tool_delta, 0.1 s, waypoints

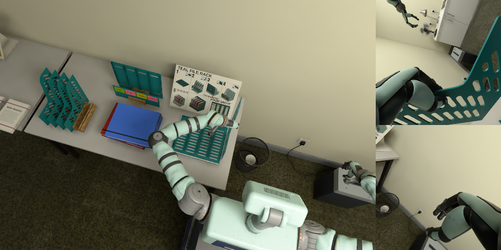R 801 1139 320, 0 100 0, 28 0 96, 27, tips 12 20 105, 18 59 105, 3 59 105. L 308 1236 599, 24 88 42, -96 15 26, 0, tips 12 -32 104, 17 -42 105, 3 -44 105. Base. Camera 1523, 5 90 43, 100 -5 0

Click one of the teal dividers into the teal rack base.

R500500500500500500500t500500500i500500500m500500501 L527507554500508496500t502483493i500514493m501504498 B500499500
